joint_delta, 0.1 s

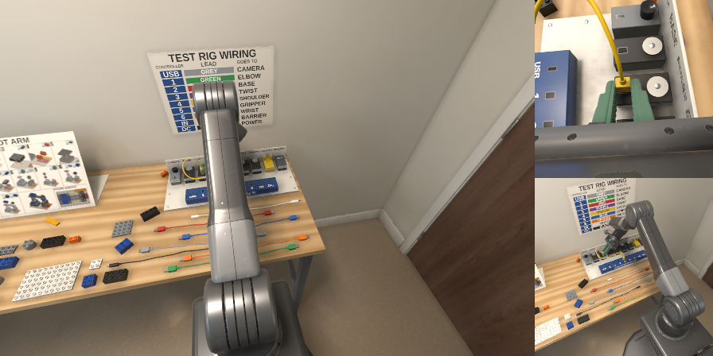R joints 1 68 50 47 70 -111, 715 94 73, 1 68 -73, 100 -1 0, 16. Torso joints 530. Base. Head -12 44. Camera -86 -17 755, 70 -15 -70, -21 -98 0

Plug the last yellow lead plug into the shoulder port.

R501505498500499497484 B500500500 E500499
